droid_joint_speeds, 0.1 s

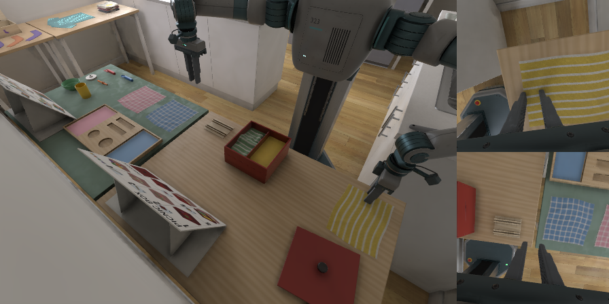R joints 86 77 -74 128 -84 100 -129, 433 -417 230, 0 0 -100, -1 -100 0, 25. L joints 93 71 -124 129 -110 66 -29, 406 382 13, 0 0 -100, 100 -2 0, 29. Torso joints 676. Base. Camera 1027 232 722, -52 -42 -75, -60 80 -3

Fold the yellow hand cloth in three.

[0.00, 0.00, 0.00, 0.00, 0.00, 0.00, 0.00, 0.80, 0.00, 0.00, 0.00, 0.00, 0.00, 0.00, 0.00, 0.70, 0.000, 0.000, 0.000, 0.00]
